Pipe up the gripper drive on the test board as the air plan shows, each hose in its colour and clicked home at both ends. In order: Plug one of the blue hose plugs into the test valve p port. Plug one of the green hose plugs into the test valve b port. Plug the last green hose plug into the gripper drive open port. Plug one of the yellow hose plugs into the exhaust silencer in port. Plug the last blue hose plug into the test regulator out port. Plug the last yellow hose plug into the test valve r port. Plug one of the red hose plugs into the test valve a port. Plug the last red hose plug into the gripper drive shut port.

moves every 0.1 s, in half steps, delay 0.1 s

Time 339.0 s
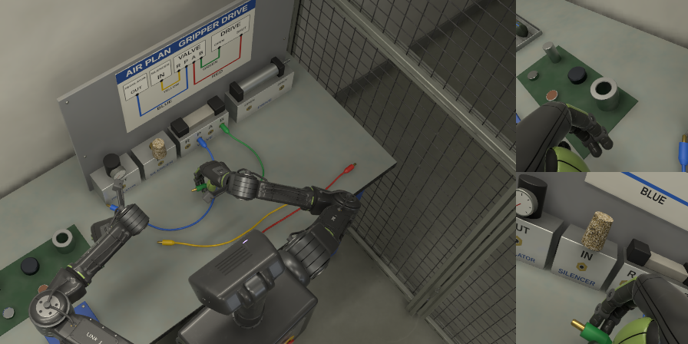C561 R489939482471596503454484587012t515534624i523561625m506561625r490543555l478542550e588919453 L428931438512592537595479523030t515476624i524431625m506431625r490460566l479461560e408878361

R535496594499536504500 L551500537511534500500
R544498589498536505500 L551500537511534500500
R550498582498536505500 L552500539511534500500
R555498572495536504500e506492504 L550500540513534500500
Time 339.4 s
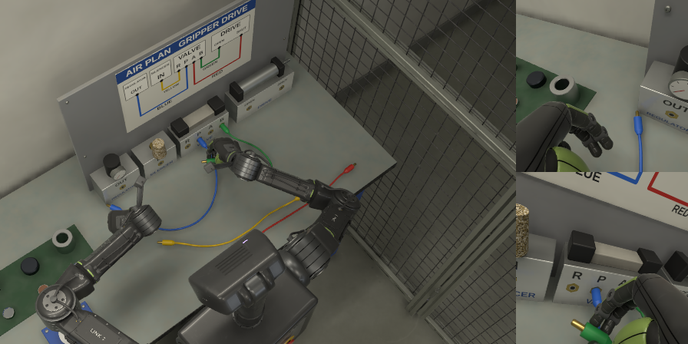C561 R497939504469595509480484597012t515534624i523561625m506561625r490543555l478542550e588919454 L440932447521589540598479496030t515476624i524431625m506431625r490460566l479461560e411880365

R559500560495536504500e508490504 L551500537512534498500e512504515
R561500549493536505500 L549500538509534497500e512504515
R564500539493536505500 L549498538509534497500e514510516
R563500529491534503500 L549500538511534496500e514508516
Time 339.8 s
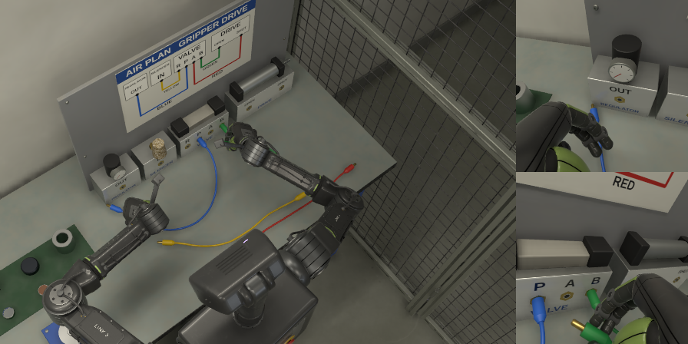C561 R509939518469594513507489599012t515534624i523561625m506561625r490543555l478542550e590917454 L452933456533586539593479470030t515476624i524431625m506431625r490460566l479461560e413882369

R562500521489534504500 L552500539511534496500
R560500515489534504500 L550500540511534494500
R557502512489534504500 L550500540511534494500
R553502511489534504500 L550500540509534495500
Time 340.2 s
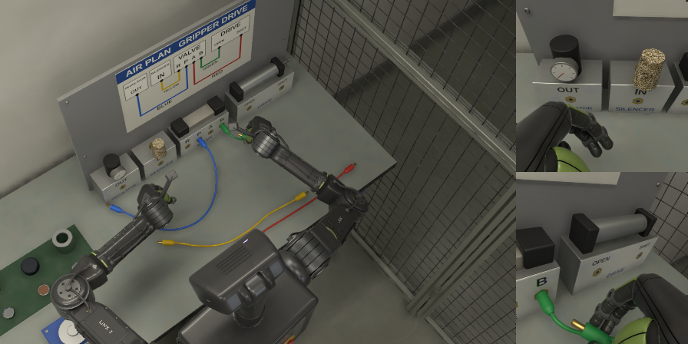C561 R523940524469594513533498594012t515534624i523561625m506561625r490543555l478542550e592916453 L463933466545582535581479445030t515476624i524431625m506431625r490460566l479461560e417884373

R550504510486534503500 L552500541508534493500
R547504513486534503500 L556500544508534493500e534506531
R542504517487534505500 L559500547508532493500e542504536
R538504525487534505500 L554498545504522494500
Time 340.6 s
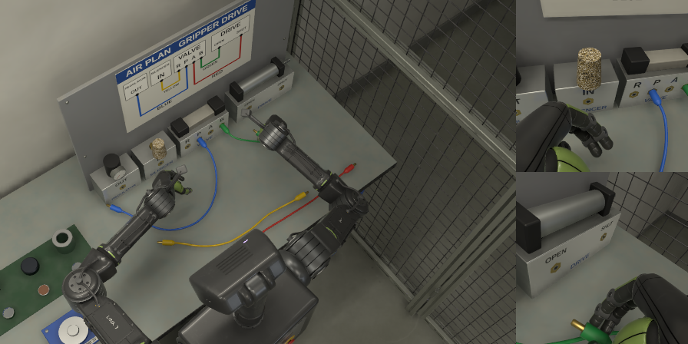C561 R535941527469594512556508582012t515534624i523561625m506561625r490543555l478542550e592917453 L476934475557578526562479425030t515476624i524431625m506431625r490460566l479461560e423887379

R532510531489534504500 L545498533503510497500
R516522545488532502500 L527498516
R498534554486528503500
R479530550492518501500
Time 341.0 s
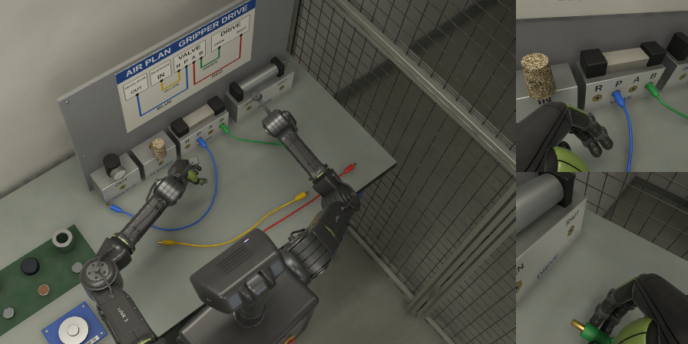C561 R541945535468594510575518564012t515534624i523561625m506561625r490543555l478542550e585917457 L485934483562576521553480418030t515476624i524431625m506431625r490460566l479461560e431888385

R471522538497508499500
R481510519
R495500504
hold
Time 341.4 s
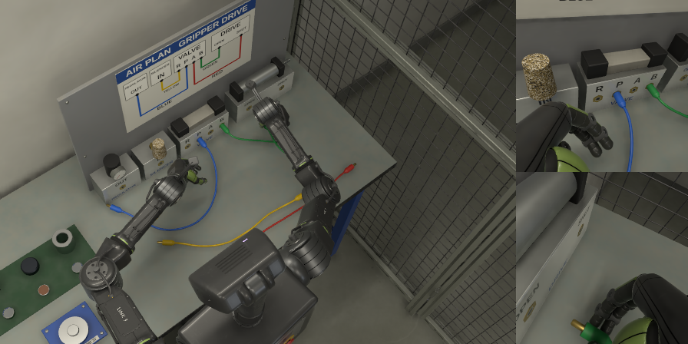C561 R537951543469595508580522556012t515534624i523561625m506561625r490543555l478542550e573916462 L485934483562575522553480418030t515476624i524431625m506431625r490460566l479461560e431888385

hold
hold
hold
L497498497
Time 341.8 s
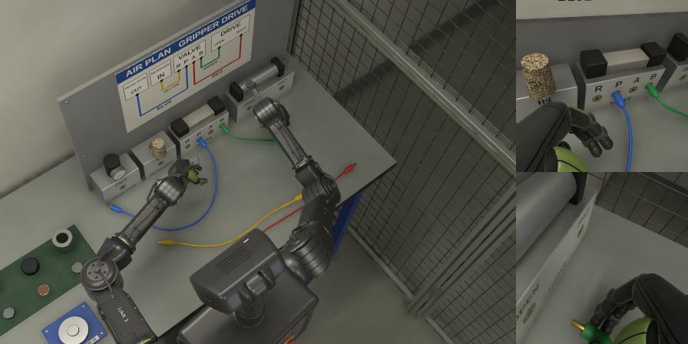C561 R537951544469595508580521556012t515534624i523561625m506561625r490543555l478542550e573917462 L485934483562576522553480418030t515476624i524431625m506431625r490460566l479461560e431888385

R499496496 L496498495
hold
hold
hold
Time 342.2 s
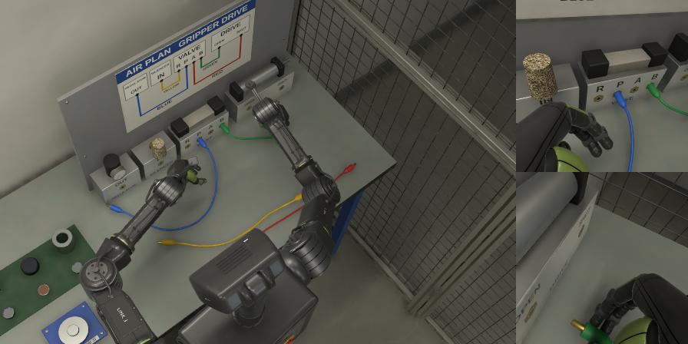C561 R537951544469595508580521556012t515534624i523561625m506561625r490543555l478542550e573917462 L485934483562575522553480418030t515476624i524431625m506431625r490460566l479461560e431888385

hold
R492496507498496501500
R483494517497490499500
R479492518499490498500
R479492518499490498500 L499498496
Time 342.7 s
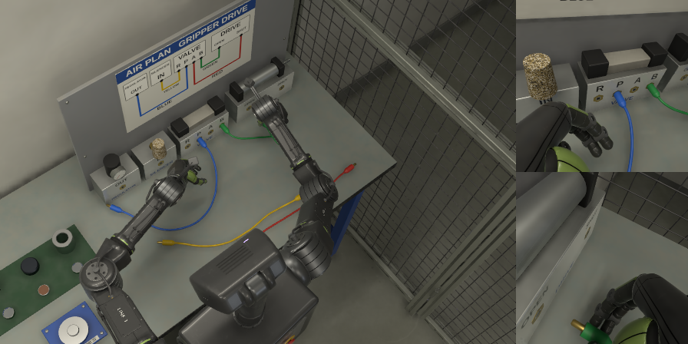C561 R535950546469595506578522559012t515534624i523561625m506561625r490543555l478542550e570915463 L485934483562576522553480418030t515476624i524431625m506431625r490460566l479461560e431888385

R479490518499490498500
R483490517497490499500
R487494511499494498500
R491496505
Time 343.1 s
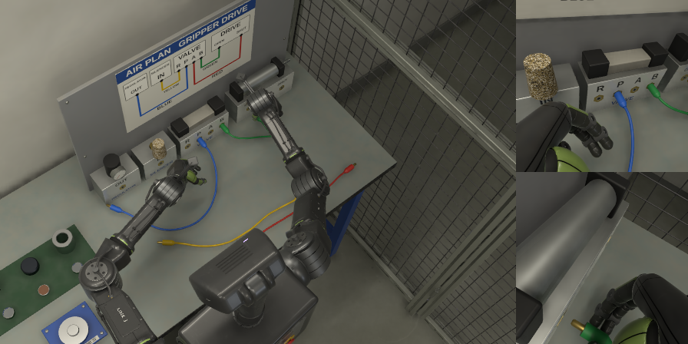C561 R530949550469595502573522564012t515534624i523561625m506561625r490543555l478542550e565912466 L485934483562576522553480418030t515476624i524431625m506431625r490460566l479461560e431888385

R496496501
R498496501
R496496501
R496496501
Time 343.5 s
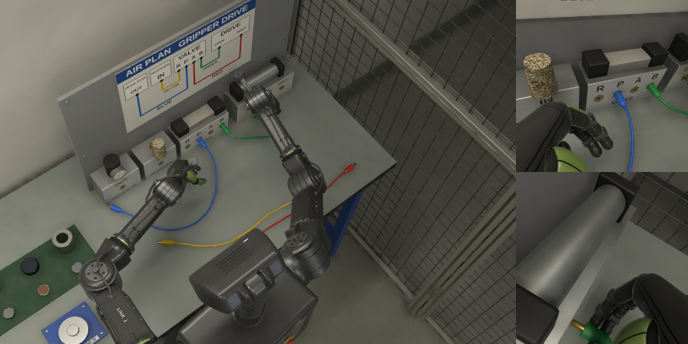C561 R529949551470595502573521565012t515534624i523561625m506561625r490543555l478542550e562911467 L485934483562576522553480418030t515476624i524431625m506431625r490460566l479461560e431888385

R494496502
R494496502
hold
hold
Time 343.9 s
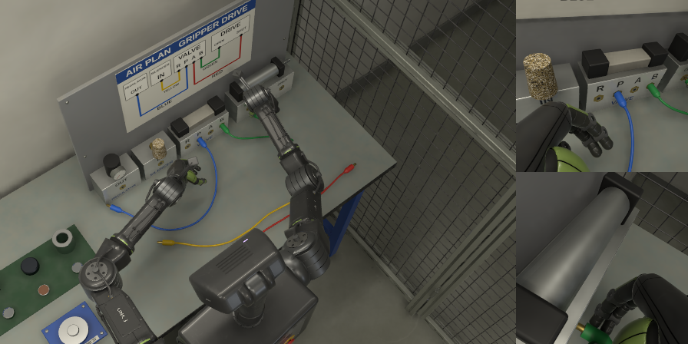C561 R528949552470595502573521565012t514534624i523561625m506561625r490543555l478542550e561911467 L485934483562576522553480418030t515476624i524431625m506431625r490460566l479461560e431888385

Rt503519493i499490497m500490496
R497496499t504527488i498486495m499486494l500500501
Rt504529487
R497496499i498486495
Rm500485493
R494496502
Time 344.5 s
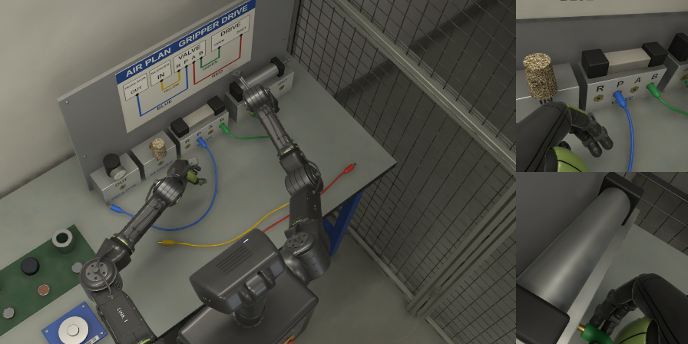C561 R528949553470595502573521565011t514535624i523560625m505560625r490543556l478542551e560910468 L485934483562576522553480418030t515476624i524431625m506431625r490460566l479461560e431888385

R491496505
R487496506
R484494508
R486494507
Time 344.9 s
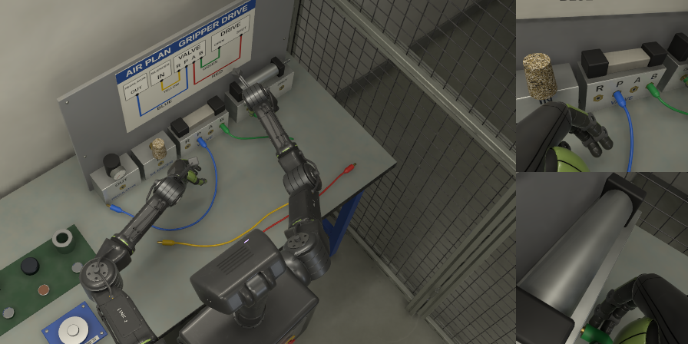C561 R527949554470596502573521565010t514535624i523560625m506560625r490543556l478542551e558910468 L485934483562576522553480418030t515476624i524431625m506431625r490460566l479461560e431888385

R484492510499498504500t507529487
R485494512492498513500
R484494514488500521500
R481494511500500506500t507529487
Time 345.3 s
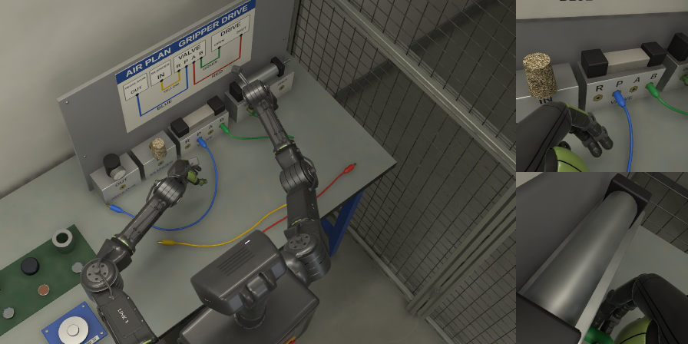C561 R527949555468595498573526564010t511535624i523559625m506560625r490543556l478542551e555907470 L485934483562576522553480418030t515476624i524431625m506431625r490460566l479461560e431888385

R477492508515498488500
R478494503515498488500
R480494505
hold
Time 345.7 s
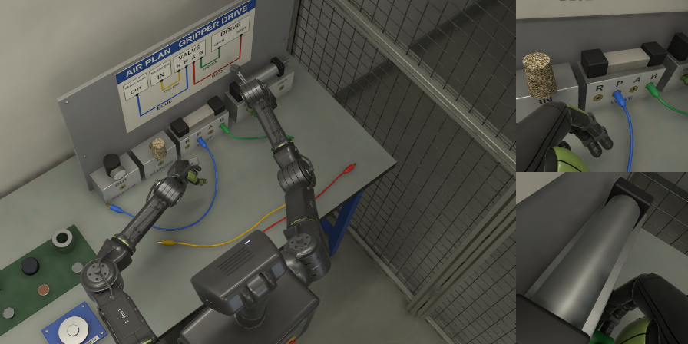C561 R526949556471596501574522564009t508536623i523559625m506560625r490543556l478542551e554907470 L485934483562576522553480418030t515476624i524431625m506431625r490460566l479461560e431888385

hold
R488496502
R492498496
hold
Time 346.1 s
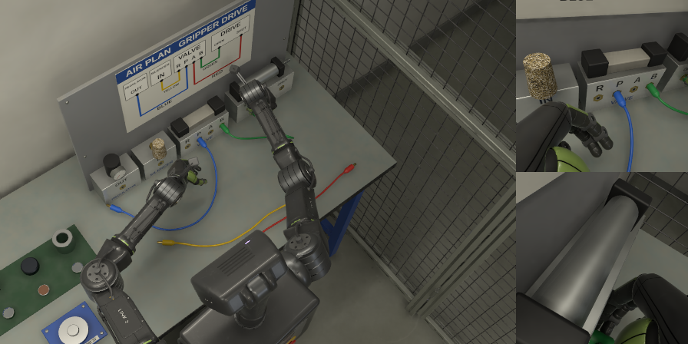C561 R526949556471596502574521564009t508536623i523559625m506560625r490543556l478542551e554907469 L485934483562576522553480418030t515476624i524431625m506431625r490460566l479461560e431888385

R491498499
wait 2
R494498500t507521492i499490496m499489495
R496498501t502507498i500497499m500496499
R498498501t500499500i500501500m500501500
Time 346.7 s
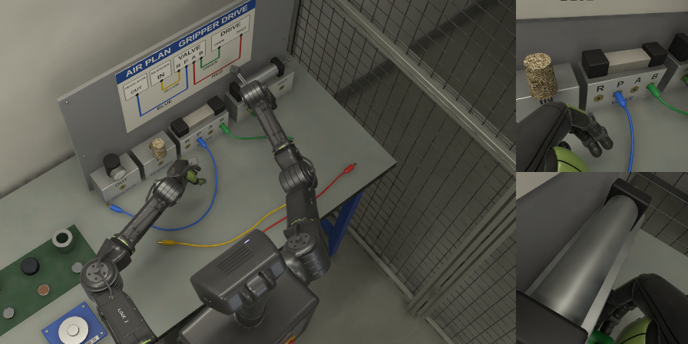C561 R526949555470595502573522564009t509535623i523559625m506560625r490543556l478542551e556908469 L485934483562576522553480418030t515476624i524431625m506431625r490460566l479461560e431888385

R501498496t500497500i500504500m500503500
R513504476t501497500i500505500m500504500
R527506457e557526482
R525502462m500502500
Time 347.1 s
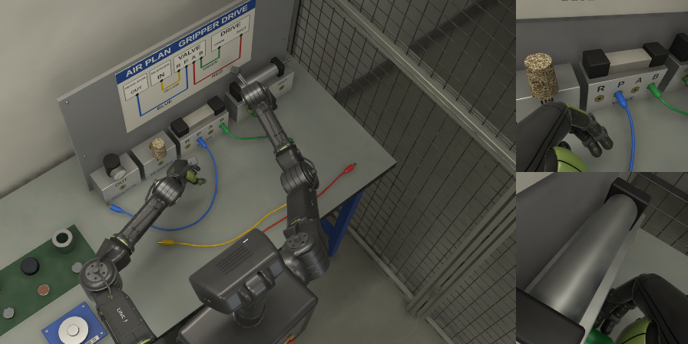C561 R527949554470595502573521565016t509532623i523562625m506563625r490543556l478542551e559910468 L484934483562575522554480418030t515476624i524431625m506431625r490460566l479461560e431888385

Rt501499500m501500500r500499501l500499501
Rt503499501i500500501r500499502
Rt506504501i500498501m500495500r500497510l501497508
Ri500497501
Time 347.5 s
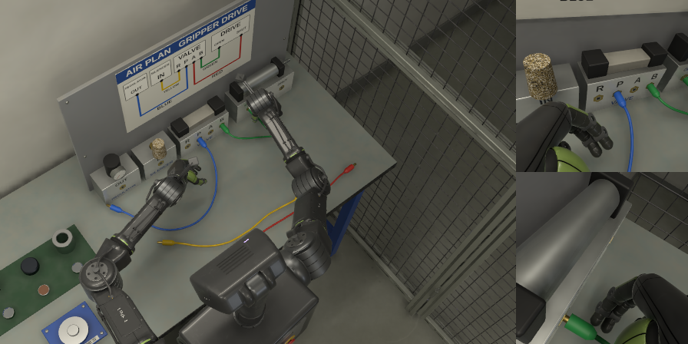C561 R530950550470595503573521565019t510530624i523564625m507564625r490542557l478541552e565912466 L485934483562576522553480418030t515476624i524431625m506431625r490460566l479461560e431888385

Rt503505500i500495500m500495500
Rt501505500i500494500m500495500
Rt500504500i500499500m500495500
R501498496t500499500m500495500
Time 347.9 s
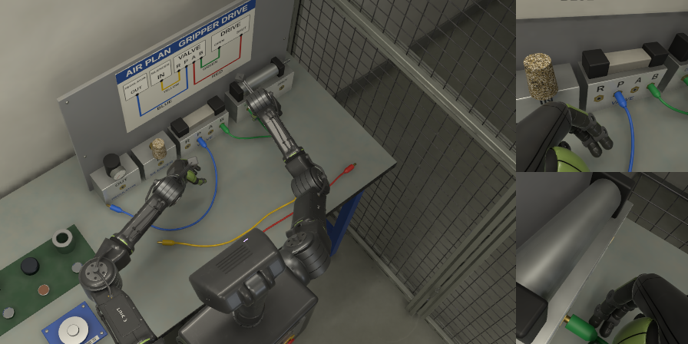C561 R530950550470595502573522565010t515535624i524561626m506558625r490540566l479539559e565912466 L485934483562576522553480418030t515476624i524431625m506431625r490460566l479461560e431888385

Rm500495500
Ri500500499m500495500
Rm500495500
Rm500494500
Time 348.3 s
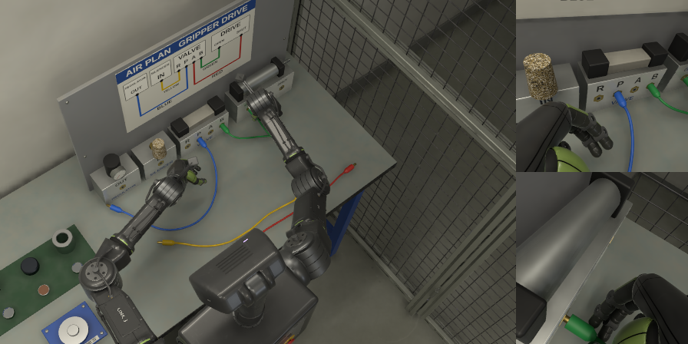C561 R530950550470595502573522565008t515534625i524561626m506553626r490540566l479539559e565912466 L485934483562576522553480418030t515476624i524431625m506431625r490460566l479461560e431888385

Rt501505499i500498500m500498499
Rt501512497i499494499m499496497r500500498l500501498
Rt502519494i499491498m499493495r500500497l501500497
Rt502517495
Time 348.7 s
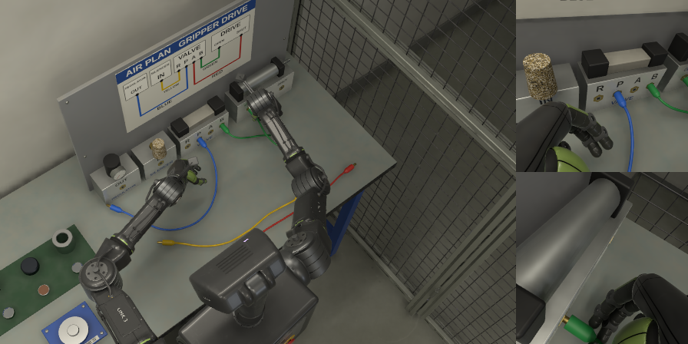C561 R530950550470595502573522565007t515534625i524559625m507552626r490540565l479539559e565912466 L485934483562576522553480418030t515476624i524431625m506431625r490460566l479461560e431888385

Rt502513496i499494498m499493497r500500497l501501497
Rt502514496r500500497l501501498
R497498499m499492496l500500498
Rt502515495i499493498r500500497l500500498
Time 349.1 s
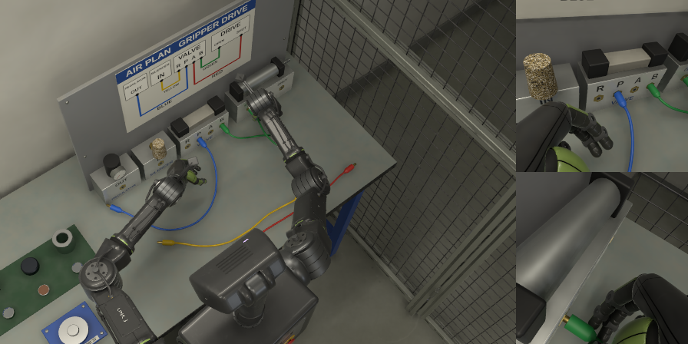C561 R530950550470595502573522565005t514535624i524559625m506552626r490540561l479540555e565912466 L485934483562576522553480418030t515476624i524431625m506431625r490460566l479461560e431888385

R496496499t502516495m499491496l500500498
R494496502t502517494i499492497m499490495r500501497l500501498
R491496505t503519493i499491497l500501498
R487494506m499490495
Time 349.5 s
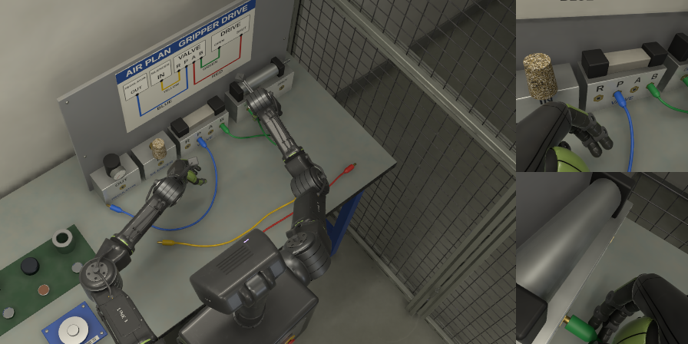C561 R530950550470595502573522565005t514535625i524559625m506551626r490540559l479540553e564912466 L485934483562576522553480418030t515476624i524431625m506431625r490460566l479461560e431888385

R484492510r500501499l500501499
R483492512501500502500i498491497l500501499
R481490513499498504500r499501499
R479490514500498506500
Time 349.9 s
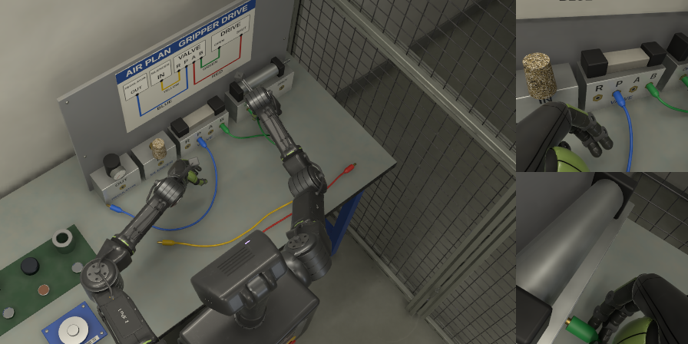C561 R530950551471596501574522564004t513535624i524558625m506551626r490541557l478541551e562911467 L485934483562576522553480418030t515476624i524431625m506431625r490460566l479461560e431888385

R481492513501500508500
R483492512495500515500r500502499
R482490510491500518500
R479490512502500506500
